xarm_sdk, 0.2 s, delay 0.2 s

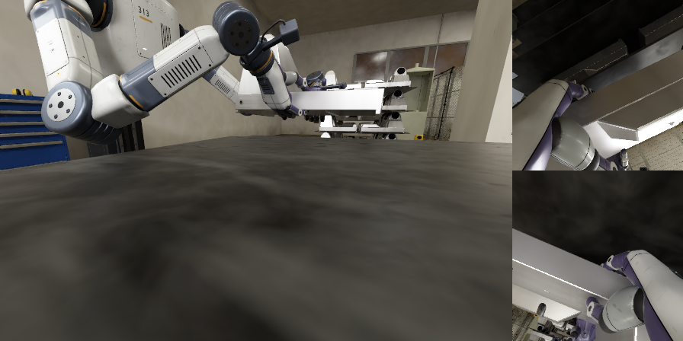R 608 -35 827, 45 89 8, -3 10 -99, 24, tips 19 43 120, 21 89 126, 4 75 124, -12 83 121, -27 109 99. L 636 173 822, 16 -98 10, 1 11 99, 96, tips 15 12 123, 21 -109 123, 4 -106 126, -12 -107 121, -29 -105 101. Base. Camera 693 -592 767, -35 91 -24, 94 35 0
right.set_servo_cartesian([607.9, -35.0, 827.4, -85.7, 4.3, -26.3])
right.set_gripper_position(216)
right.move_thumb(18.8, 42.7, 119.9)
right.move_index(21.2, 88.8, 125.6)
right.move_middle(4.2, 75.4, 124.5)
right.move_ring(-12.2, 82.6, 120.8)
right.move_little(-27.0, 108.9, 99.2)
left.set_servo_cartesian([635.8, 172.6, 821.6, 84.1, 1.8, 8.9])
left.set_gripper_position(850)
left.move_thumb(15.0, 12.3, 123.0)
left.move_index(21.2, -109.2, 122.9)
left.move_middle(3.8, -105.7, 125.7)
left.move_ring(-12.3, -106.9, 121.4)
left.move_little(-28.5, -105.1, 101.1)
base.move(0.0, 0.0, 0.0)

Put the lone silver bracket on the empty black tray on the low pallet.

right.set_servo_cartesian([608.6, -30.1, 843.3, -85.4, 7.5, -27.2])
right.set_gripper_position(76)
right.move_thumb(18.6, 57.9, 112.1)
right.move_index(20.6, 72.5, 125.8)
right.move_middle(4.6, 64.4, 122.4)
right.move_ring(-12.2, 76.7, 120.8)
right.move_little(-28.4, 103.8, 102.9)
left.set_servo_cartesian([634.4, 165.1, 837.0, 84.7, 5.7, 9.4])
left.set_gripper_position(817)
left.move_thumb(15.0, 12.0, 123.1)
left.move_index(20.7, -99.2, 126.3)
left.move_middle(3.8, -105.9, 125.7)
left.move_ring(-12.3, -106.7, 121.5)
left.move_little(-31.1, -92.4, 107.4)
